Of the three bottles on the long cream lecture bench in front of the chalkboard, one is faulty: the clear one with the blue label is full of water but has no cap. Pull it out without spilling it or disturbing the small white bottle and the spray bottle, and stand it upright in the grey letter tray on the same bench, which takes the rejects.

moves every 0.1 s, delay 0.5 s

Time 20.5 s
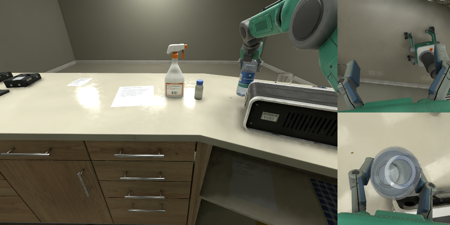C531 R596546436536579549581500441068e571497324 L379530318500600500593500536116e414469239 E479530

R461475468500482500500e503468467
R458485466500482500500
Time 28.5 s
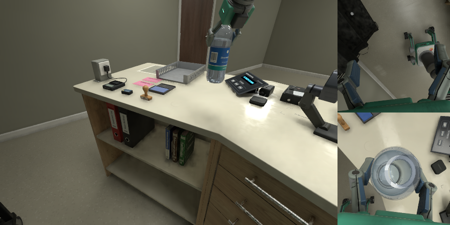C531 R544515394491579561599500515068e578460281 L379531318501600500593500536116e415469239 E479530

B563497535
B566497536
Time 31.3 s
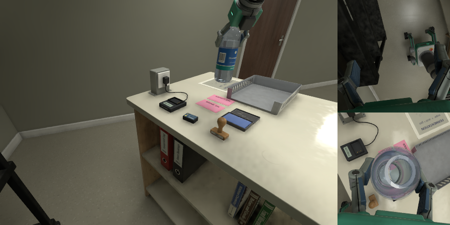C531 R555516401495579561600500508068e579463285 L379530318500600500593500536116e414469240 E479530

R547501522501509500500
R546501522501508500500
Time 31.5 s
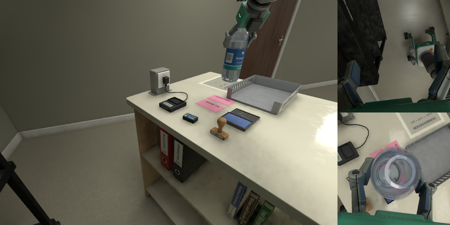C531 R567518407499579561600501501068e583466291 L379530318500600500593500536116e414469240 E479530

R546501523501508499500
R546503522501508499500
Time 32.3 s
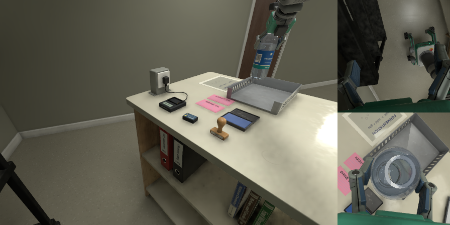C531 R605523427514579559598500478068e590482309 L379530318500600500593500536116e414469239 E479530

R506531500
R502526498
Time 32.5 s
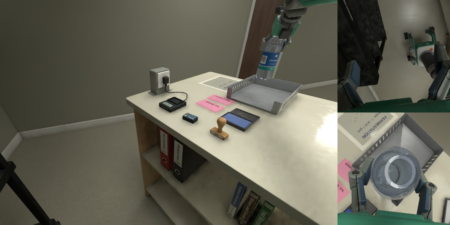C531 R615526433516579559596500473068e593491316 L379530318500600500593500536116e413469239 E479530

R500518497
R499513497
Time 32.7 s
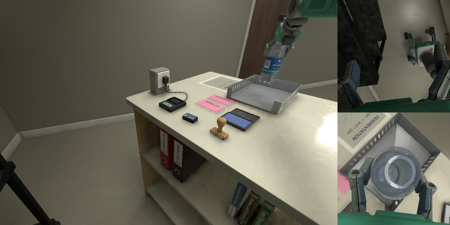C531 R623533436518579559596500471068e595499321 L379530318500600500593500536116e413469239 E479530

R499508496
R499505496
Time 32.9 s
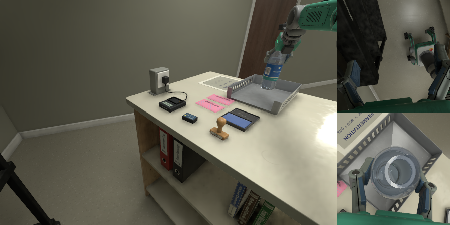C531 R626541439518579559596500471068e597504323 L379530318500600500593500536116e413469239 E479530

hold
hold
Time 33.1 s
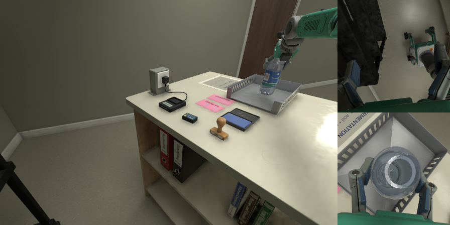C531 R627548439518579559596500471068e598505323 L379530317500600500593500536116e413469239 E479530

R499497497
hold
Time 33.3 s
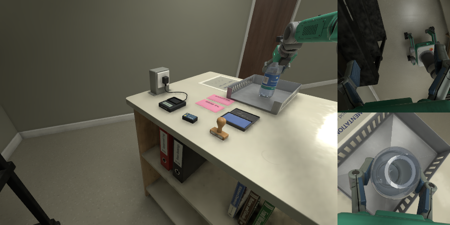C531 R628552439518579559596500471068e598506323 L379530317500600500593500536116e413469239 E479530

hold
R499499497500500500540
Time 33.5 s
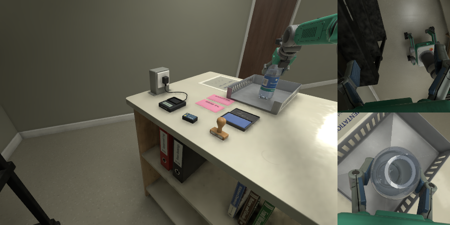C531 R628554439518579559596500471068e598506323 L379530317500600500593500536116e413469239 E479530

hold
hold
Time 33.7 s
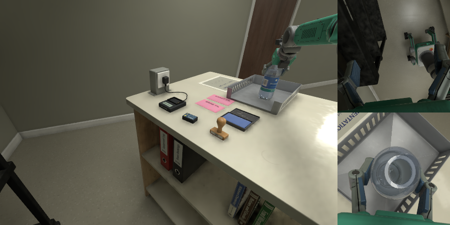C531 R628554439518579559596500471068e598506324 L379530317500600500593500536116e413469239 E479530

hold
hold
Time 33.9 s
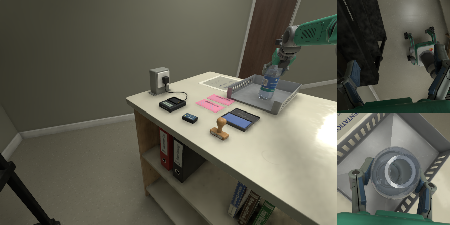C531 R628554439518579559596500471068e598506324 L379530318500600500593500536116e413469239 E479530

hold
R498497496
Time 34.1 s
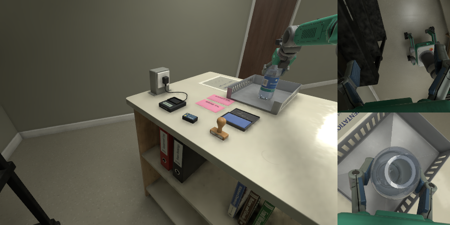C531 R628554440518579559596500471068e598507324 L379530318500600500593500536116e413469239 E479530

R496492489
R493486480e505475484
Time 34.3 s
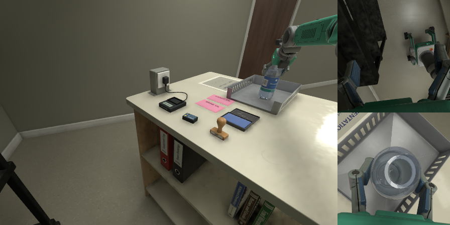C531 R628554440518579559596500471073e599507324 L379530318500600500593500536116e413469239 E479530

R490480471e505465476
R489477465e502462473
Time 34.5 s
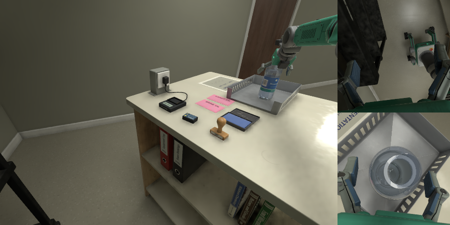C531 R628554440518579559596500471108e599507324 L379530318500600500593500536116e413469239 E479530

R488474462e498462470
R487473461e496465469
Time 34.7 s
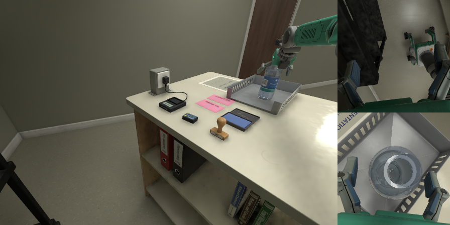C531 R628555439518579559596500471108e599506324 L379530318500600500593500536116e413469239 E479530

R488473462e495469469
R489475464e495474472
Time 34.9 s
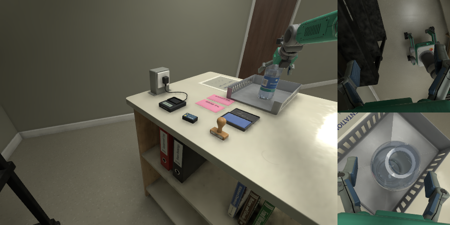C531 R627552436518579559596500471108e600500320 L379530318500600500593500536116e413469239 E479530

R490478470e495480476
R492482476e495486482
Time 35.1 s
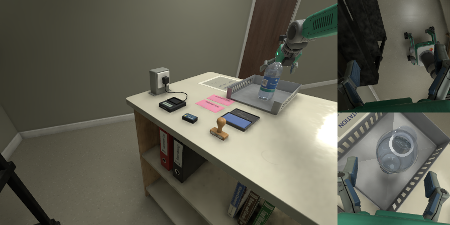C531 R625548429518579559596500471108e600491313 L379530318500600500593500536116e413469240 E479530

R495489486
hold
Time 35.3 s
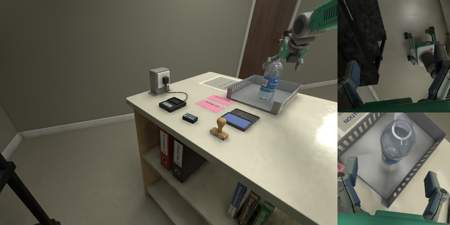C531 R622543421518578559596500471108e600482306 L379531318500600500593500536116e413469240 E479530

hold
hold
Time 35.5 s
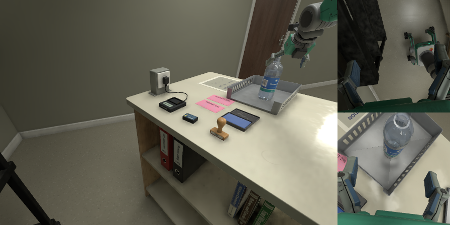C530 R620537412518578559596500471108e598473296 L379531318500600500593500536116e413469240 E479530

hold
hold
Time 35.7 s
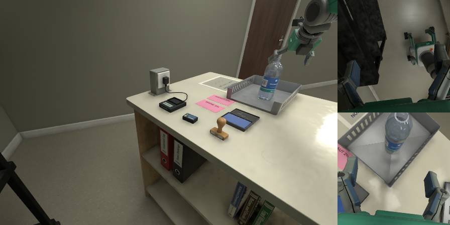C530 R618533408518578559596500471108e598471293 L379530318500600500593500536116e413469240 E479530

hold
hold
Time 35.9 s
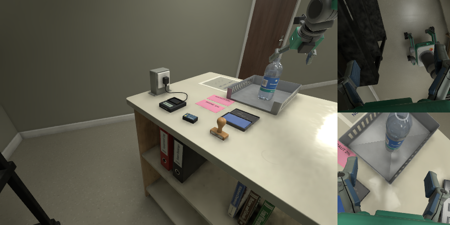C530 R618533407518579559596500471108e598471293 L379530318500600500593500536116e414469240 E479530

hold
hold
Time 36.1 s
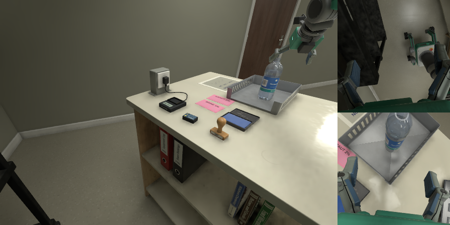C531 R618533407518579559596500471108e598471293 L379530318500600500593500536116e413469240 E479530

hold
hold
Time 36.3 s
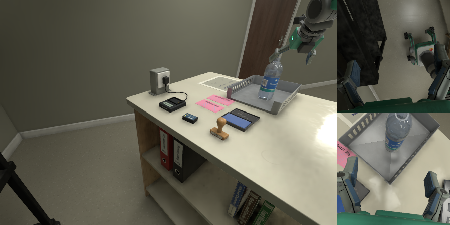C530 R618533407518579559596500471108e598471293 L379530318500600500593500536116e413469240 E479530

hold
hold
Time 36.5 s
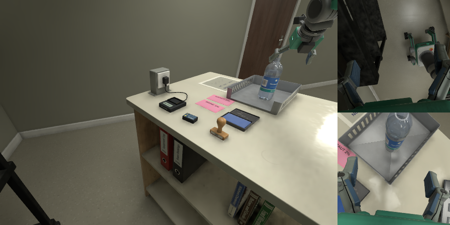C531 R618533407518579559596500471108e598471293 L379530318500600500593500536116e413469240 E479530

hold
hold
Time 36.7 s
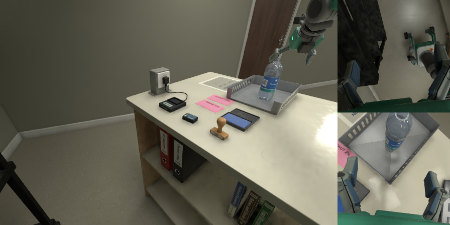C530 R618533407518579559596500471108e598471293 L379530318500600500593500536116e413469240 E479530

done
